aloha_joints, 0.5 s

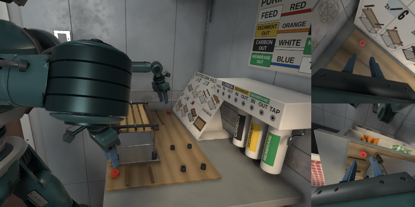R joints 92 19 -113 126 -117 68 79, 321 -10 79, 20 14 -97, -57 82 0, 39. L joints 64 59 -61 63 67 -75 32, 566 531 106, 25 14 -96, 51 -86 1, 39. Torso joints 404. Base. Camera 398 -526 432, 11 95 -31, 99 -10 3
[1.122, 1.025, -1.066, 1.092, 1.168, -1.310, 0.564, 0.35, 1.611, 0.330, -1.973, 2.196, -2.035, 1.178, 1.378, 0.35, 0.404, 0.000, 0.000, 0.000]

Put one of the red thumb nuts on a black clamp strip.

[1.099, 0.893, -1.072, 0.832, 1.104, -1.162, 0.524, 0.35, 1.564, 0.321, -2.005, 2.171, -2.097, 1.164, 1.390, 0.35, 0.404, 0.000, 0.000, 0.000]
